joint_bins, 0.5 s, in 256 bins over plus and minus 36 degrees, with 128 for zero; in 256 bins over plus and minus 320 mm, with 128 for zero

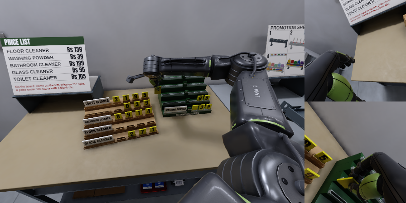R joints 109 60 -110 104 51 -86 67, 530 -401 196, -6 -35 -94, 90 -43 11, 1, tips 15 39 124, 24 55 125, 6 55 125, -10 41 57, -22 41 52. L joints 97 63 -60 115 79 -98 48, 450 276 335, 0 0 -100, -100 0 0, 96, tips 15 12 123, 21 -106 124, 4 -106 125, -13 -107 122, -28 -104 102. Torso joints 411. Base. Head -36 40. Camera 92 -50 569, 62 -45 -64, -59 -81 0

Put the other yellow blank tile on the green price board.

126 213 134 138 105 162 75 0 128 128 128 128 128 128 128 128 128 128 129 128 128 129 127 128 128 128 127 128 128 128 255 128 128 128 128 128 128 128 128 128 128 128 128 128 128 128 128 128 128 128 128 128
